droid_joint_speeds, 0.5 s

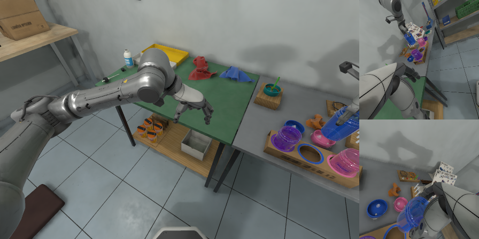R joints 113 106 -119 113 -113 84 -76, 466 -560 234, 2 -1 -100, 26 -97 1, 70, tips 12 8 134, 26 95 136, 7 95 135, -11 46 60. L joints 61 36 -52 126 74 -73 9, 494 -46 192, 0 0 -100, -9 100 0, 96, tips 9 5 134, 26 -107 135, 7 -107 136, -11 -43 71. Torso joints 731. Base. Camera 133 -3 607, 66 0 -75, 0 -100 0

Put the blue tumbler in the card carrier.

[-0.23, -0.05, -0.07, 0.22, -0.20, -0.20, 0.26, 0.46, 0.000, 0.000, 0.000, 0.000, 0.000, 0.000, 0.000, 0.000, 0.000, 0.000, 0.000, 0.000, 0.00, 0.00, 0.00, 0.00, 0.00, 0.00, 0.00, 0.08, 0.000, 0.000, 0.000, 0.000, 0.000, 0.000, 0.000, 0.000, 0.000, 0.000, 0.000, 0.000, 0.000, 0.000, 0.000, 0.000]
